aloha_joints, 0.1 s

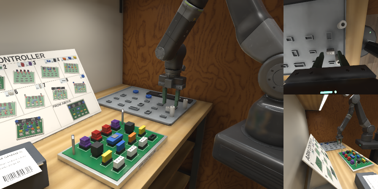R joints -8 44 105 0 31 78, 474 -11 55, 0 0 -100, -94 -33 0, 46. Torso joints 486. Base. Camera -105 638 375, 73 -61 -32, -63 -78 4
[-0.132, 0.763, 1.828, -0.003, 0.548, 1.368, 0.42, 0.486, 0.000, 0.000, 0.000]

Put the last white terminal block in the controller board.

[-0.135, 0.779, 1.828, -0.003, 0.532, 1.370, 0.42, 0.486, 0.000, 0.000, 0.000]
